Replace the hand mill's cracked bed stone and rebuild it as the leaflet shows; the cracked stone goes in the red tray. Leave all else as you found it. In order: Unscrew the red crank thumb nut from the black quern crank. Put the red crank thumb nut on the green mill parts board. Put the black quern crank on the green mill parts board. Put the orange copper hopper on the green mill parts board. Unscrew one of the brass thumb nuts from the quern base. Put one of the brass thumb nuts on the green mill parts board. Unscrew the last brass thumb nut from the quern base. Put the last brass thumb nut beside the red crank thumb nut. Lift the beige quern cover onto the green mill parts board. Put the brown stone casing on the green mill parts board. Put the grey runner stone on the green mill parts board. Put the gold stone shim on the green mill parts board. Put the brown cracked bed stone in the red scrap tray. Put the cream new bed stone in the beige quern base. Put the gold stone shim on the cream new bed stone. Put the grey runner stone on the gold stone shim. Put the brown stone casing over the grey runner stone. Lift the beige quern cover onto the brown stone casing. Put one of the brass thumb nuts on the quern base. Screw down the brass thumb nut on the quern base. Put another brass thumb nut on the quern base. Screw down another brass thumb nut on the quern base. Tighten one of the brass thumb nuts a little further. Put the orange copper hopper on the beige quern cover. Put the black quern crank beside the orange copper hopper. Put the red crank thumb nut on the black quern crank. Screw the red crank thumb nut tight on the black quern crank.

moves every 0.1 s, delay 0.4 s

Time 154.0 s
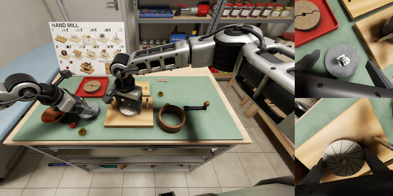C549 R480610329500600500407500538086e549536317 L433606330531588537577500436110e374545253 E492549

R500500500500500500523
hold
hold
hold
R500495500
R500485500
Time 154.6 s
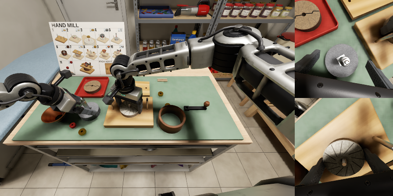C549 R480610329500600500407500538109e549536317 L433606330531588537577500436110e374545253 E492549

R501472500
R503459500
R510455502e513471499
R521458505e523473498
R534470508500500500460
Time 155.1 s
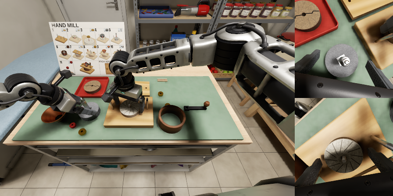C549 R480606329500600500407500538109e549534317 L433606330531588537577500436110e374545253 E492549

R544487510500500500460
R549504512500500500460
R549516512499500499473
R547526511
R544532510
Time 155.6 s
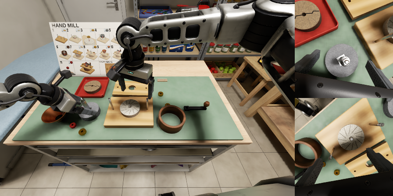C549 R494586332499600501407499538073e564522316 L433606330531588537577500436110e374545253 E492549

R538535508500500500500
R532537507
R523534506
R513527503
R505517501
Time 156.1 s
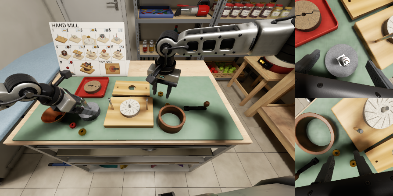C549 R519600337500600500407500538046e584529311 L433606330531588537577500436110e374545253 E492549

R501508500
hold
hold
hold
R500506501
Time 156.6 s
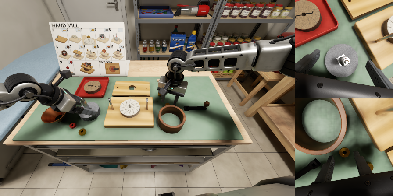C549 R525612339500600500407500538046e588535309 L433606330531588537577500436110e374545253 E492549

R499513501
R500516500
R500513500e497504501
R500508500e498500501
hold
hold
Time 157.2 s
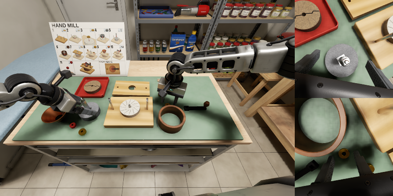C549 R525616339500600500407500538046e586537309 L433606330531588537577500436110e374545253 E492549

hold
R500500500500500500474
hold
hold
hold
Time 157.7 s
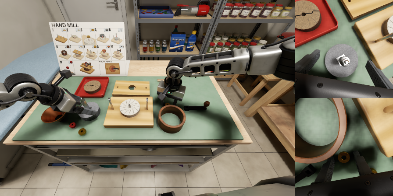C549 R525618339500600500407500538046e586537310 L433606330531588537577500436110e374545253 E492549

hold
R500500500500500500492
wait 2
R500491500
R499480500
R495467499
R491459497
R483455496
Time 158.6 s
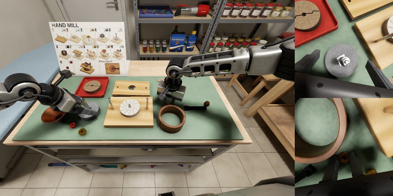C549 R525618339500600500407500538025e586537310 L433606330531588537577500436110e374545253 E492549

R475457494
R466463493
R459470491
R454480490e463487510
R452490489
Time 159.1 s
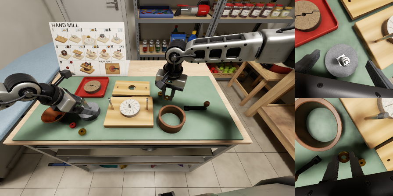C549 R520598338500600500407500538025e584527311 L433606330531588537577500436110e374545253 E492549

R451501488
R453512489
R461523491
R472530493
R485528497
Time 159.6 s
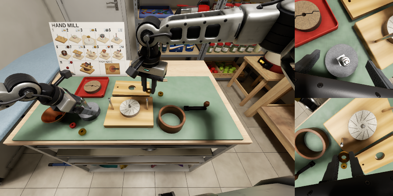C549 R496587332500600500407501538025e563523316 L433606330531588537577500436110e374545253 E492549

R494521499
R499511500
hold
hold
R500500500
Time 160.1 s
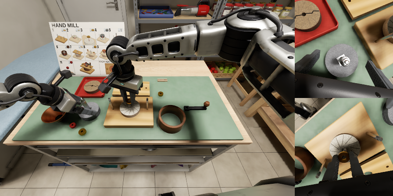C549 R481598329500600500407501538025e550529317 L433606330531588537577500436110e374545253 E492549

hold
R500501499
hold
R500503499
R500504500
R500505500
R500504500
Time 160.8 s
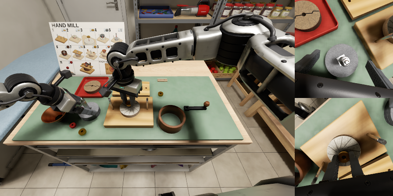C549 R480601329500600500407500538025e550531317 L433606330531588537577500436110e374545253 E492549

R500504500
R500504500
R500505500
R500505500
R500505500
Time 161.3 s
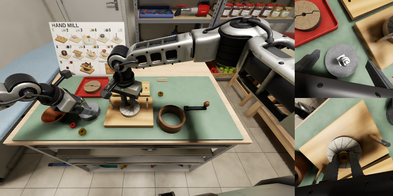C549 R480603329500600500407500538025e550532317 L433606330531588537577500436110e374545253 E492549

R500505500
hold
hold
hold
R500500499500500500521 L500507500
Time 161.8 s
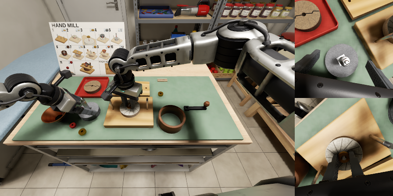C549 R480606329500600500407500538025e549534317 L433606330531588537577500436110e374545253 E492549

L499513500
R500500500 L499518500
L500518500
L500517500
L500513500
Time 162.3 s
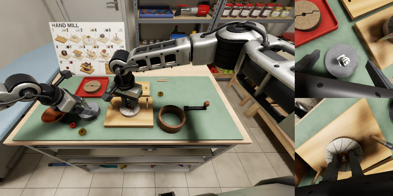C549 R480607329500600500407500538027e549534317 L433607330531588537577500436110e374545253 E492549

L500508500
hold
hold
L500500500500500500472
hold
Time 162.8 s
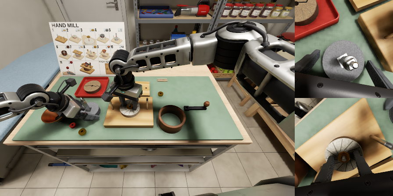C549 R480607329500600500407500538046e549534317 L433616330531588537577500436110e375548254 E492549

hold
hold
hold
hold
R500491500 L500489500500500500490
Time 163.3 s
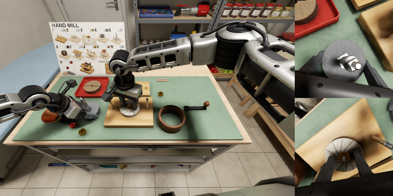C549 R480607329500600500407500538046e549534317 L433616330531588537577500436088e375549254 E492549

R501480499 L501477500
R508469496500502500500 L504460502
R518464493500504500480 L508450500
R529468489500506500500 L517447500e500483507
R539476485500508500500 L527451500e504484516
R546486482500510500500e546486492 L538459501
R548495482500510500500e547491489 L546468501
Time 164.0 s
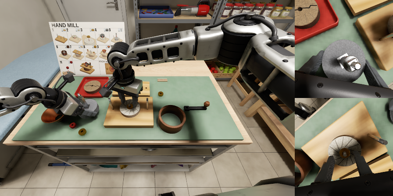C549 R483597328500600500408500539046e555527317 L434605330531588537577500436088e374544253 E492549

R549502481499510500500e547497486 L551479500
R549507481499511499500 L554490500
R548511482500510499500 L554503500
R546515482500510500500 L551514500
R541519483499509500500 L541527500
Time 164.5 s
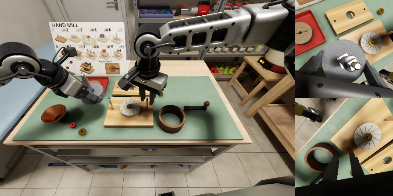C549 R502588320499600501415499552026e574521313 L450585330531588537577500436088e378539263 E492549

R535521486499507499500 L529534500
R524519490500505499500 L514531500
R513516494500503500500 L503523499
R505509498 L499512499
hold
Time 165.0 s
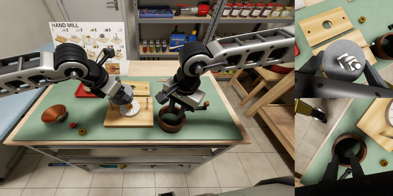C549 R529595309499600500427499568026e601526300 L478591330531588537577500436088e395546284 E492549

R500500500
hold
hold
R500500500 L500499500
L500500500
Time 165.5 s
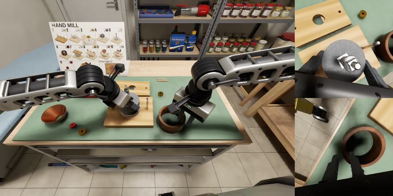C549 R534601307500600500429500571026e604528297 L481600330531588537577500436088e396550283 E492549

L500501499
L500503499
L500504500
L500503500
L500503499
L500504499
L500504500
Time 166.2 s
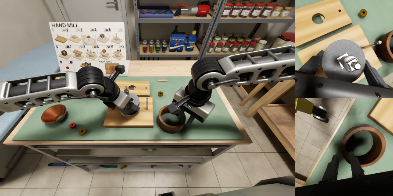C549 R534601307500600500429500571026e604528297 L481602330531588537577500436088e397551283 E492549

L500503500
hold
hold
hold
R500506500 L500500500500500500522
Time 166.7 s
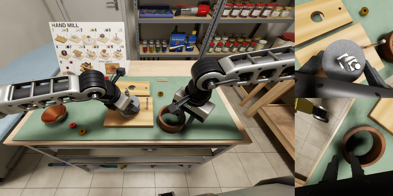C549 R534601307500600500429500571026e604528297 L481604330531588537577500436088e397552283 E492549

R501512500
R501513500
R500511500
R500507500
hold
R500500500
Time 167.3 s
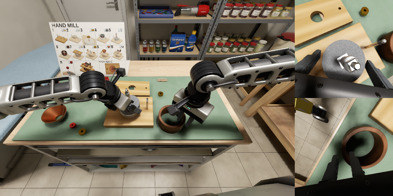C549 R534603307500600500429500571026e604530298 L481604330531588537576500436110e397552283 E492549

R500500500500500500474
hold
hold
hold
hold
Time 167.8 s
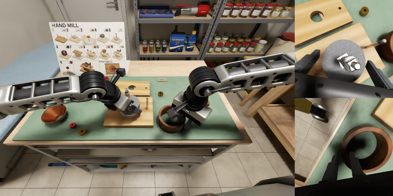C549 R534607307500600500429500571026e603531298 L481604330531588537577500436110e397552283 E492549

hold
L500490500
L500477500e498485503
L500462500
L501452500
L500448500
L500449500500502500500
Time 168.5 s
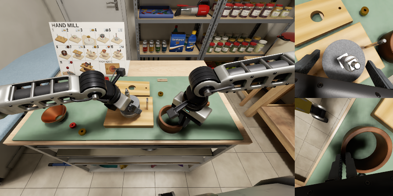C549 R534607307500600500429500571009e603531298 L481603330531588537577500436110e397552283 E492549

L498458503499507501500
R500498500 L495471507498514502460
R500491500 L491487512497525504460
R499482501 L486499516496535506460
R497472501e499483499 L483510519496541508460
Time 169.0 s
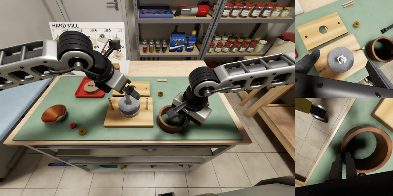C549 R534607307500600500429500571009e603531298 L481576330532588536575500434110e396537286 E492549

R495463501 L482517520497544509460
R491458502 L480522521499547509464
R486456504 L478525523501548510500
R480456506 L476528525503549510500
R474458507 L475531527505551510500
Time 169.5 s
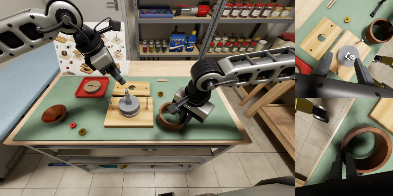C549 R534600307500600500429500571009e604528298 L475572337536592513534500406037e398536287 E492549

R468461509 L475534528507552510500
R464464510e465476514 L475536529508552509500
R461468511 L475537530509551507500
R458473511 L477538530510548505500
R455480512 L482534525509539503500
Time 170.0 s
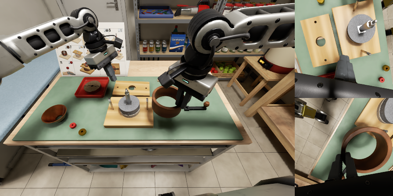C549 R523574310500600500429500571009e593514303 L462588351516598489439501421000e416538297 E492549

R453488513 L488527517507527502500
R459499511 L493517510505515501500
R470512508
R482524505 L500501501501501500500
R493534503e493513505
